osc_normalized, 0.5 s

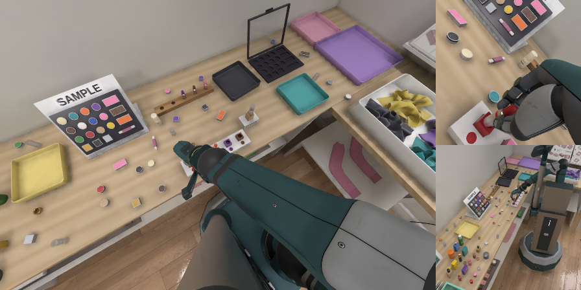R -16 396 84, -3 2 -100, -11 99 3, 6, tips 14 37 124, 21 59 125, 4 57 125. Base. Head 52 69. Camera -25 217 606, 23 28 -93, 78 -62 0

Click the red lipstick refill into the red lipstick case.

[0.017, 0.003, 0.014, 0.000, 0.000, 0.000, 1.00, 0.000, 0.000, 0.000, 0.000, 0.000, 0.000, 0.000, 0.000, 0.000, 0.000, 0.000, 0.000, 0.000, 0.000]
